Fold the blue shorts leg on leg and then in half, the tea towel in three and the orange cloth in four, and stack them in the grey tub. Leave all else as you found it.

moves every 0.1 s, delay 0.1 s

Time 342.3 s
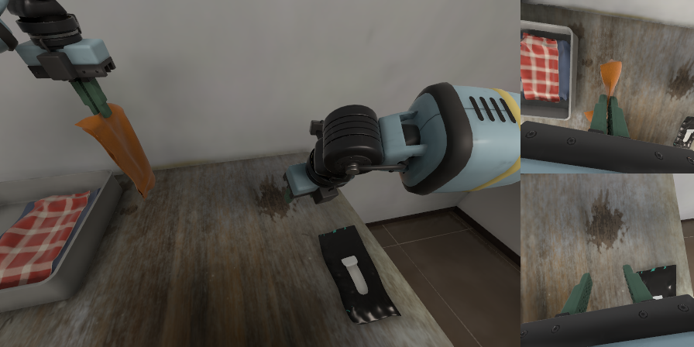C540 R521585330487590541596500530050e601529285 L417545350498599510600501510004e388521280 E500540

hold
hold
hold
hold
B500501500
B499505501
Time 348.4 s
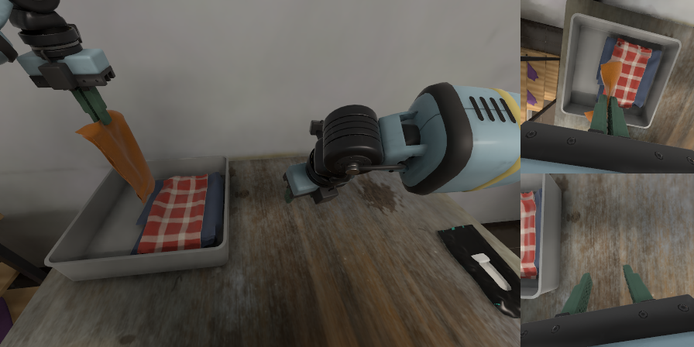C540 R521585330487590541596500530050e601529285 L415550349499600509600500509004e386523279 E500540

L499520499499499500500
L504519499
L509517500
L513516500
L515513500
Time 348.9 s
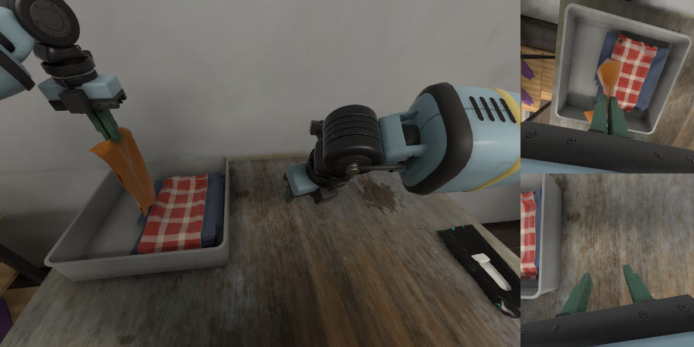C540 R521585330487590541596500530050e601529285 L417560349499600509599501510004e384528279 E500540

L517512501
L517512501e505501504
L517513501
L516512501
L516512501
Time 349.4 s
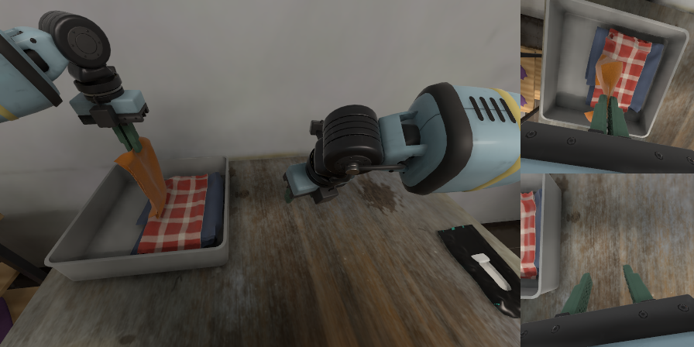C540 R521585330487590541596500530050e601529285 L426567349499600509599501510004e386530281 E500540

L517511501
L518511502
L518511502
L517511502
L516511502
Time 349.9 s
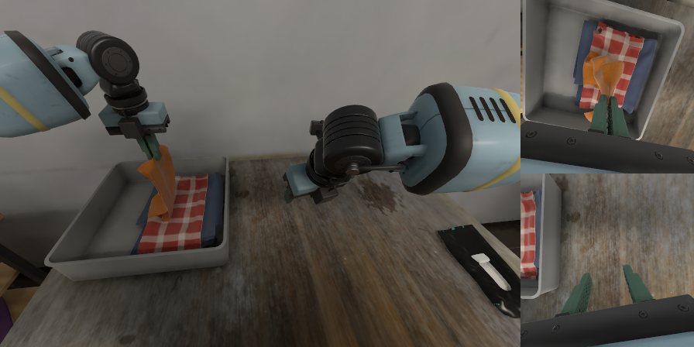C540 R521585330487590541596500530050e601529285 L435573350499600508599501510004e390533285 E500540

L515513501
L515514501
L515514502
L515514502e508504505
L514515501e507504504
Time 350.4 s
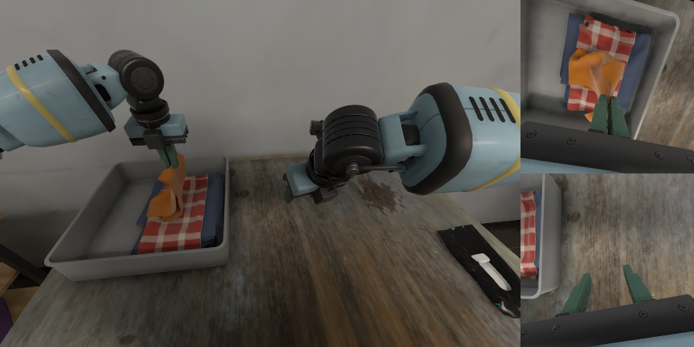C540 R521585330488590541596500530050e601529285 L444580351499600508599500510004e395536288 E500540

L513514501e507504504
L511511502
L507508501
L503503500
L501501500
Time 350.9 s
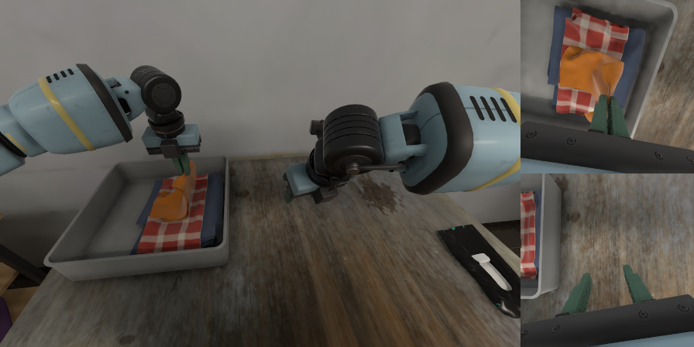C540 R521585330487590541596500530050e601529285 L449586351499600509599500510004e398538290 E500540

hold
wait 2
L500495500
L500488500
L499482500
L499478499
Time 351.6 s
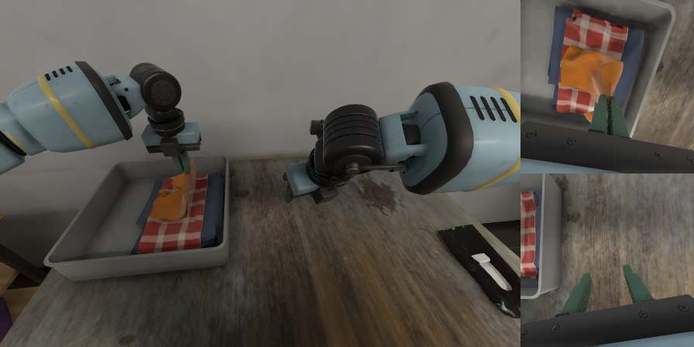C540 R521585330487590541596500530050e601529285 L449584352499600508599500510004e399537290 E500540

L498476499
L497476499
L496477500
L496477500
L496477500e500486496
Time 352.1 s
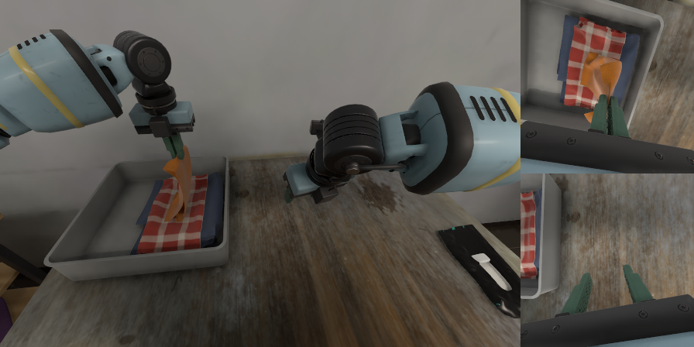C540 R521585330487590541596500530050e601529285 L448572351499600509599500510004e399532289 E500540

L494477499501500500500
L493478499
L491479499
L489479499
L486481499501500500500
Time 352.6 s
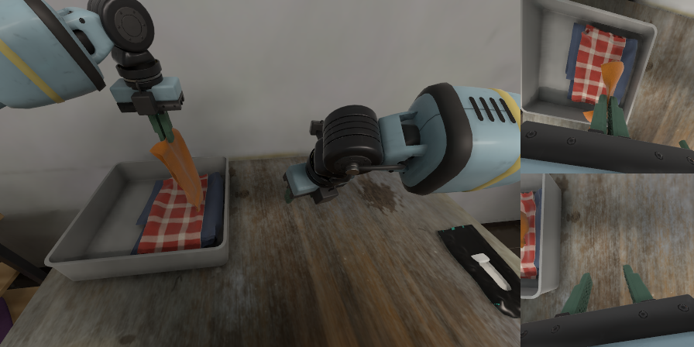C540 R521585330487590541596500530050e601529285 L445561351499600510599500510004e399526288 E500540

L482486498
L479491497501500501500
L477495497
L476496498
L476497498
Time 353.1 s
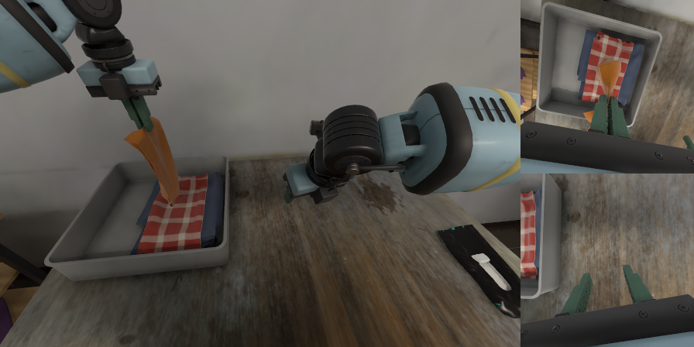C540 R521585330487590541596500530050e601529285 L435553350499599511600500510004e393524284 E500540

L477498498501500500500e486498490
L477498498
L476498497
L476499497
L477501497
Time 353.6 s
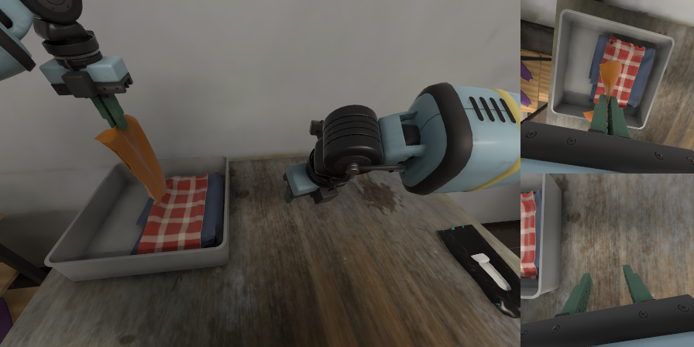C540 R521585330487590541596500530050e601529285 L422552349499599512600500510004e386524280 E500540

L477502497501500500500
L477504497
L478506497
L479508497
L478509497501499501500
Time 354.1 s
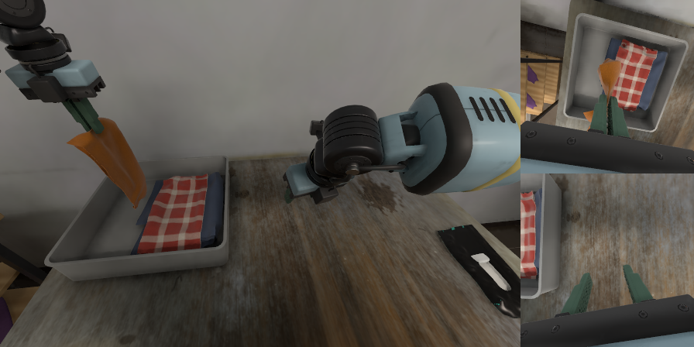C540 R521585330487590541596500530050e601529285 L410553347499599513600500509004e380526275 E500540

L479509497
L484508498e491502490
L489506499
L495503500
L498501500500500500500
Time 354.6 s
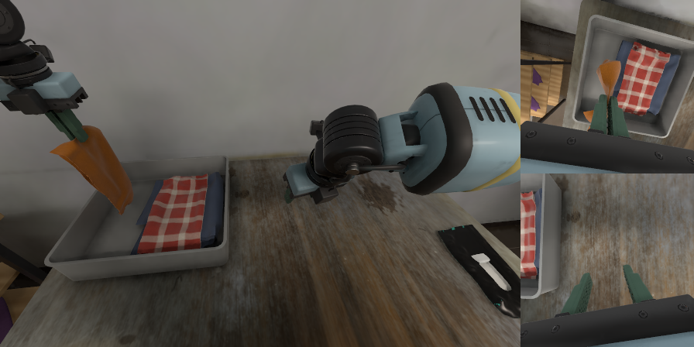C540 R521585330487590541596500530050e601529285 L400557346498599514599500510004e375528271 E500540

hold
hold
hold
hold
hold
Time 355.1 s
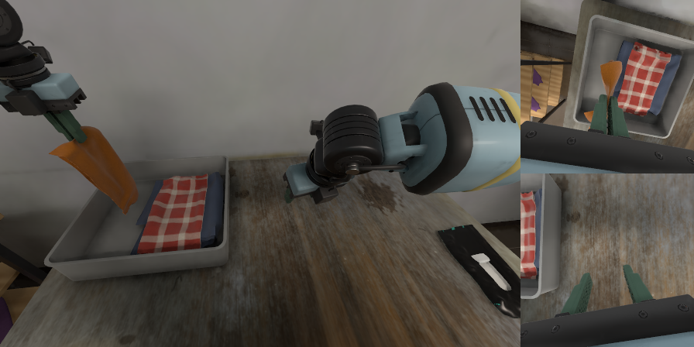C540 R521585330487590541596500530050e601529285 L400558346498599514599500510004e374529270 E500540

hold
hold
hold
hold
hold
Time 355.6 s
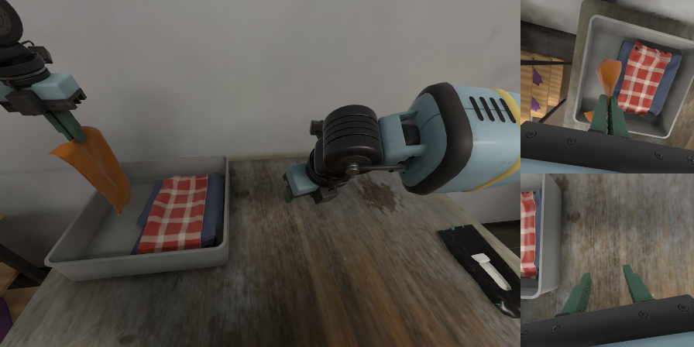C540 R521585330487590541596500530050e601529285 L400558346498599514599500510004e374529270 E500540

hold
hold
hold
hold
hold
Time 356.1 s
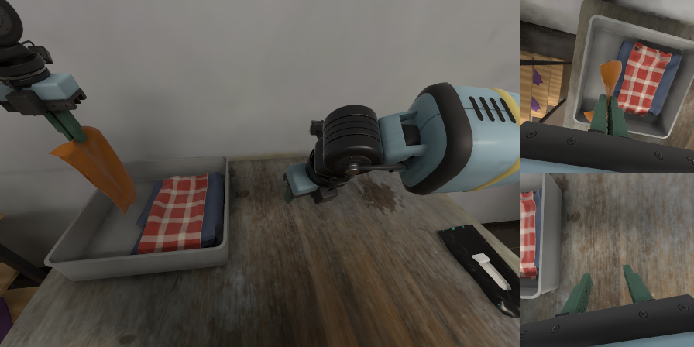C540 R521585330487590541596500530050e601529285 L400558346498599514599500510004e374529270 E500540

hold
hold
hold
hold
hold
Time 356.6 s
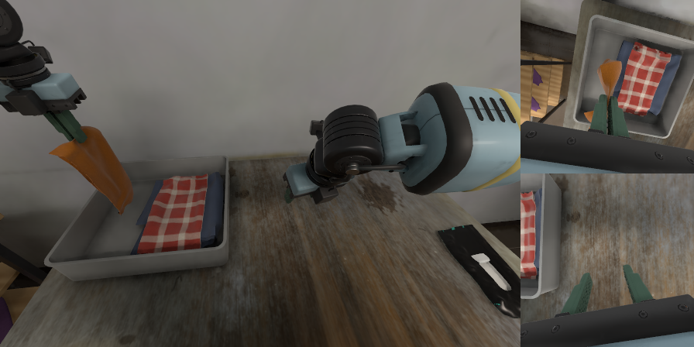C540 R521585330487590541596500530050e601529285 L400558346498599514599500510004e374529270 E500540

hold
hold
hold
hold
hold
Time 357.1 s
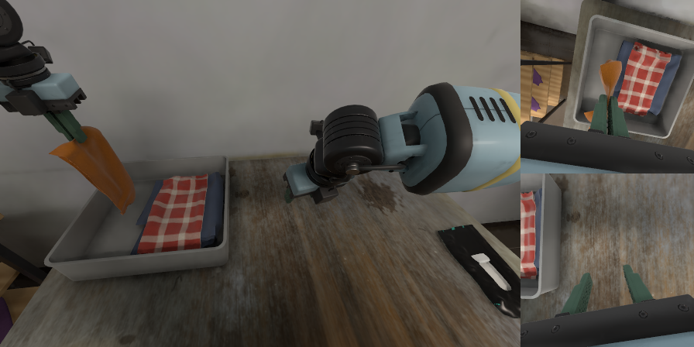C540 R521585330487590541596500530050e601529285 L400558346498599514599500510004e374529270 E500540

hold
hold
hold
hold
hold
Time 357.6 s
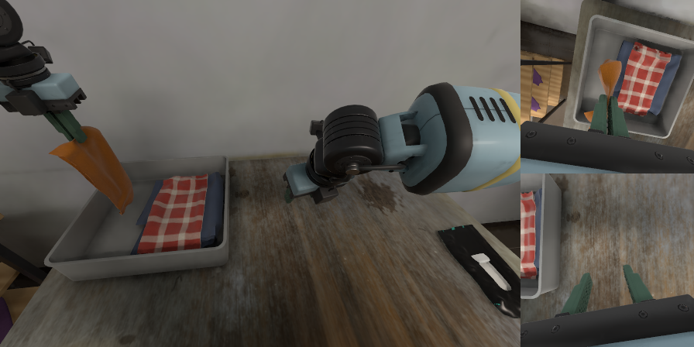C540 R521585330487590541596500530050e601529285 L400558346498599514599500510004e374529270 E500540

hold
hold
hold
hold
L500504499
L501509499
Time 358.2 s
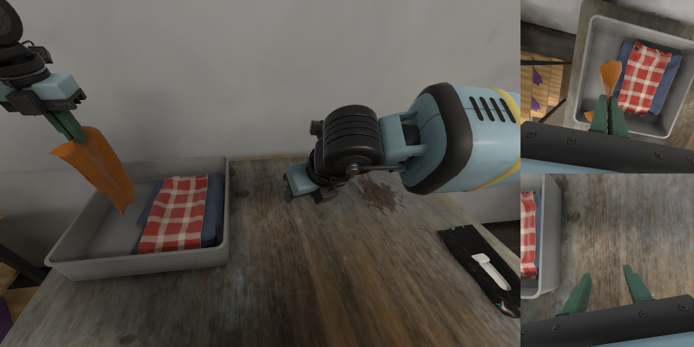C540 R521585330487590541596500530050e601529285 L400558346498599514599500510004e374529270 E500540

L501514499
L503516500
L506515500
L510514500
L513510501
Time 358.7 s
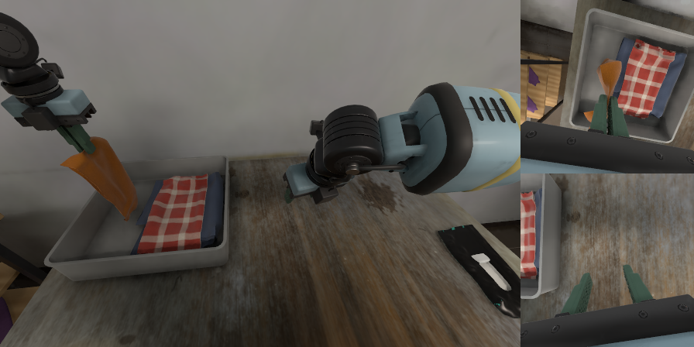C540 R521585330487590541596500530050e601529285 L402565346498599514599500510004e373532270 E500540

L516507502
L517505502
L518504502
L517503502
L517504502
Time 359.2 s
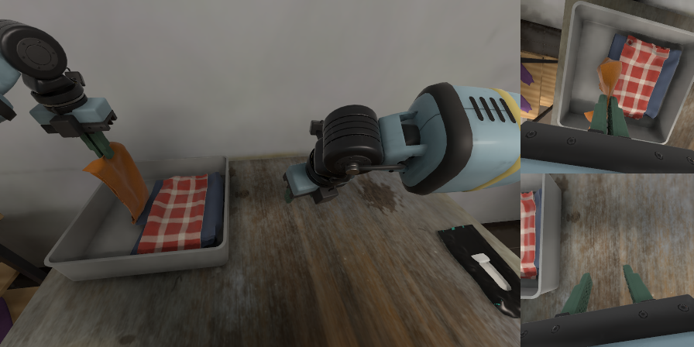C540 R521585330487590541596500530050e601529285 L409569346498599514599500510004e375533273 E500540

L517504502
L518504502e507498506
L518503502499500500500e508496506
L517502502
L517503502
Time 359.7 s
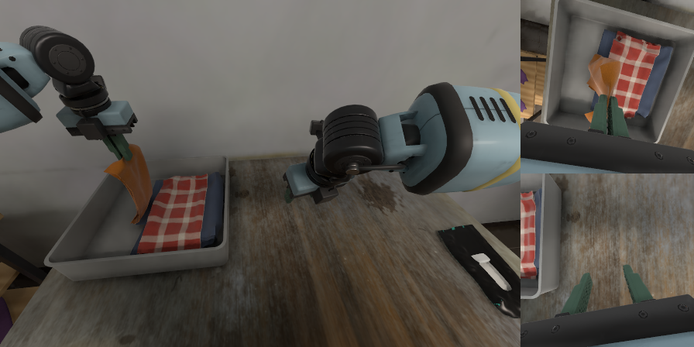C540 R521585330488590541596500530050e601529285 L420571348498599513599500510004e379533276 E500540

L517505501499500500500
L518505502
L517504502
L517505502
L517506502499500499500
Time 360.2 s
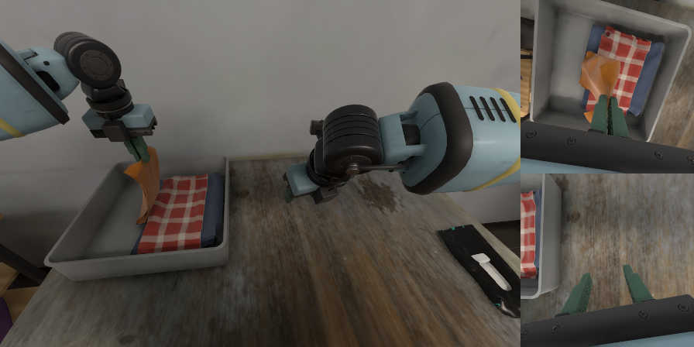C540 R521585330488590541596500530050e601529285 L429573348498599512599501510004e384533281 E500540

L517506502
L516506502
L516507502
L516507501499500500500
L515508501
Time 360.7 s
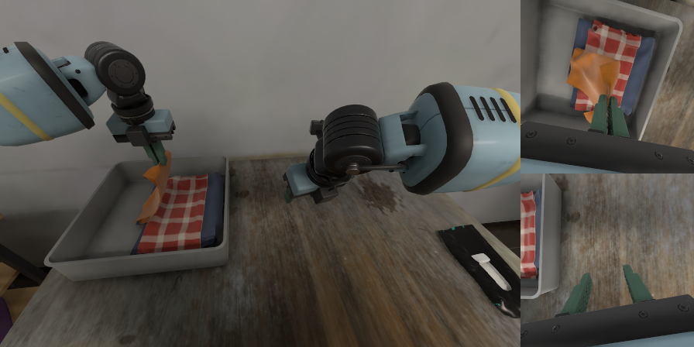C540 R521585330488590541596500530050e601529285 L438577349499599511599500510004e389534284 E500540

L514509502e509500506
L514511502
L514511501
L513512501499500500500
L512512501
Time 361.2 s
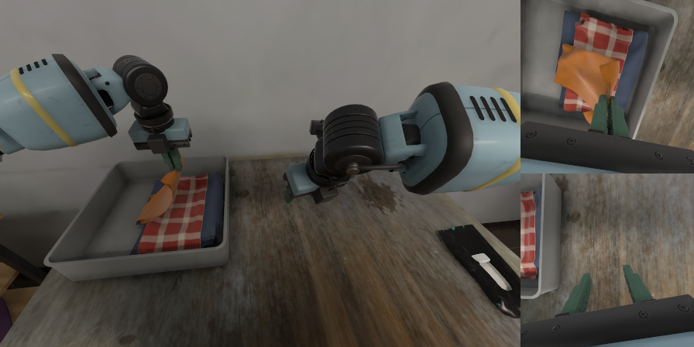C540 R521585330487590541596500530050e601529285 L446582350499600510600500510004e394536287 E500540

L509510501
L507507501
hold
L501501500
hold
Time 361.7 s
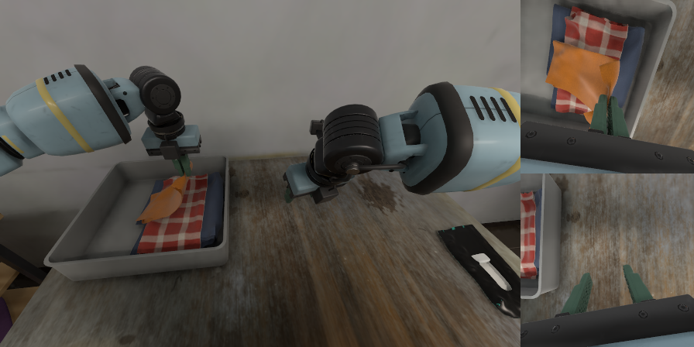C540 R521585330487590541596500530050e601529285 L450586350499600509600500510004e397538289 E500540

hold
L503501500
L507501501
L510500501
L512500501
L513500501
L513500502
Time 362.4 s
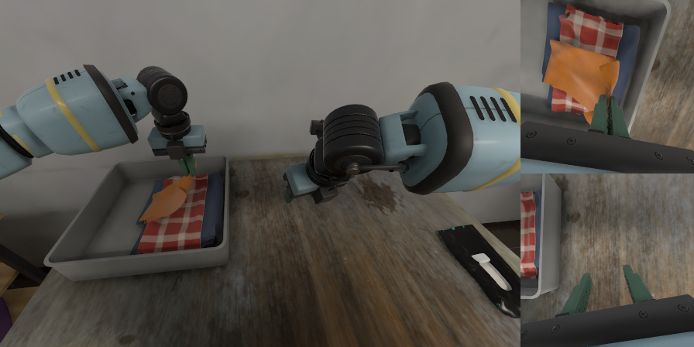C540 R521585330487590541596500530050e601529285 L453586351499600509600500510004e400538291 E500540

L512502501
L509505501
L503509501
L498512500e500502501
L495513499
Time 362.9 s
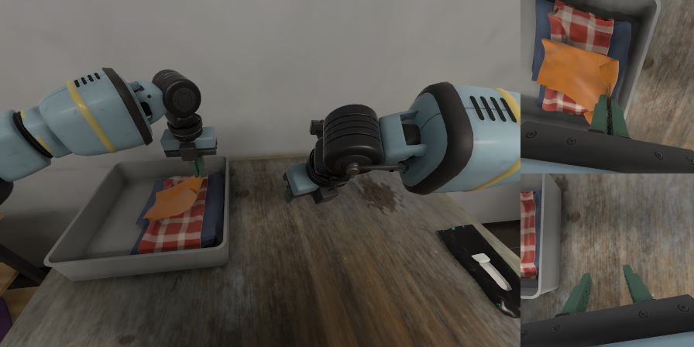C540 R521585330487590541596500530050e601529285 L459588351499600509600500510004e404539292 E500540

L495511499500500500500
L496510499
L497506500
L498503500
hold
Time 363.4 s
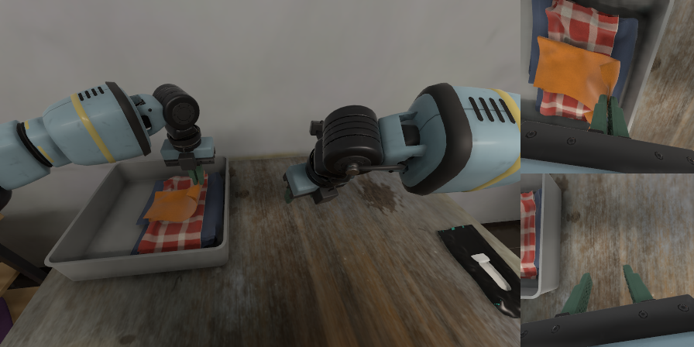C540 R521585330487590541596500530050e601529285 L456594351499600509600500510004e402541292 E500540

hold
hold
L497502500
L494504500500500501500
L490506499
L488507499500500501500
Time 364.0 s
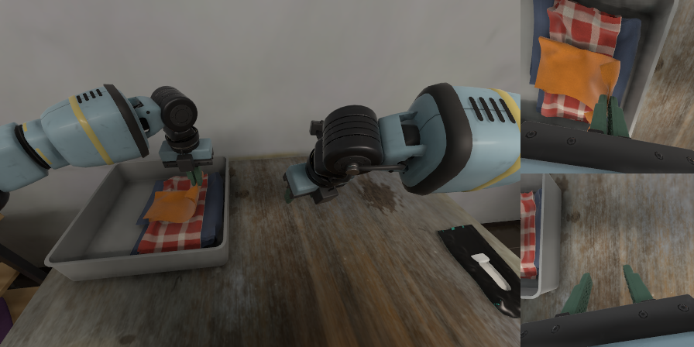C540 R521585330487590541596500530050e601529285 L455595351499600509600501510004e401542291 E500540

L487508499500500502500
L487509500
L487509500499500502500
L486508500
L485507500500500502500
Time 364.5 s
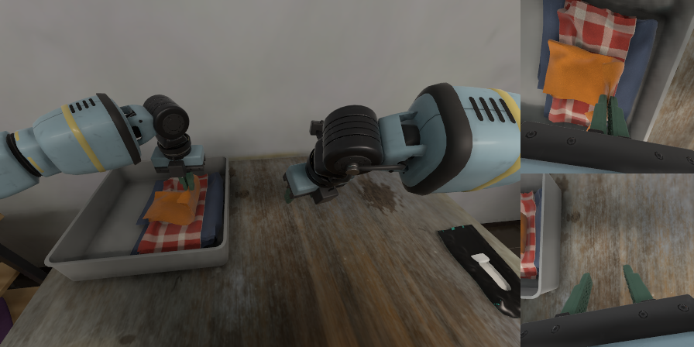C540 R521585330487590541596500530050e601529285 L449599351497600509599503510004e398544290 E500540

L485507499500500502500
L486508499499500502500
L486508500499499502500
L486507500499499502500e496499498
L486507499499500502500
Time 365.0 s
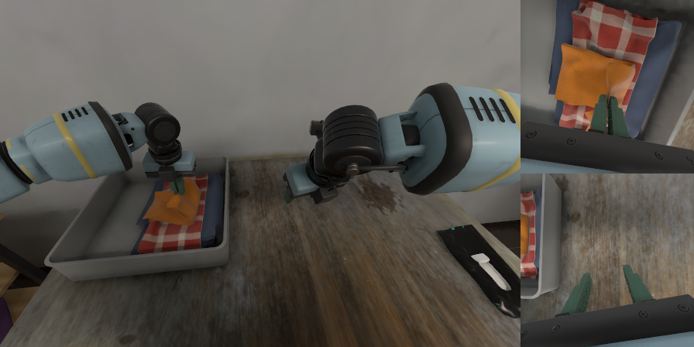C540 R521585330487590541596500530050e601529285 L440603351493599507599506510004e394546288 E500540

L486507499499500502500
L486508499
L486507500500500501500
L487507500500500501500
L487508500
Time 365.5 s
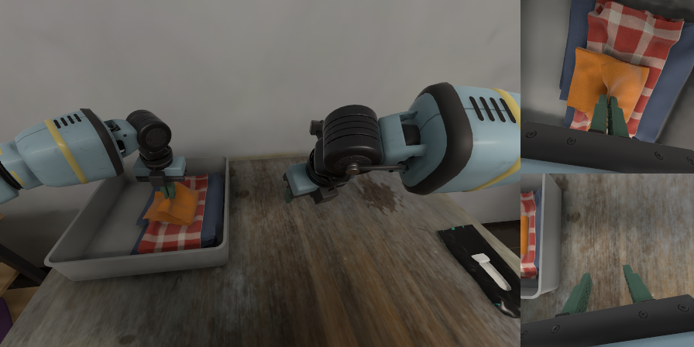C540 R521585330487590541596500530050e601529285 L434607350490599506599509510004e391547286 E500540

L486508499500500501500
L486507499
L487507499500500501500
L490506499
L493505499
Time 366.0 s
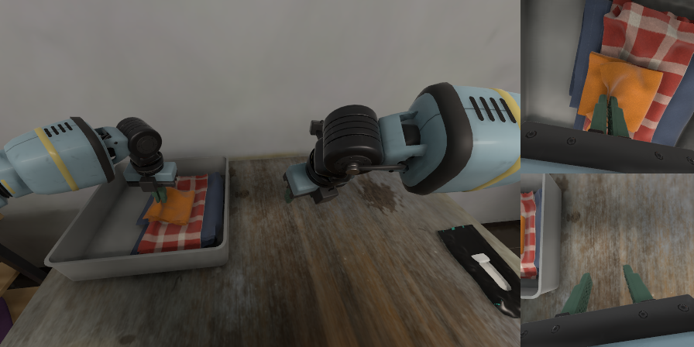C540 R521585330487590541596500530050e601529285 L426611350489599506599510510004e387549284 E500540

hold
hold
hold
L499500501500500500514
L499500500500500500508
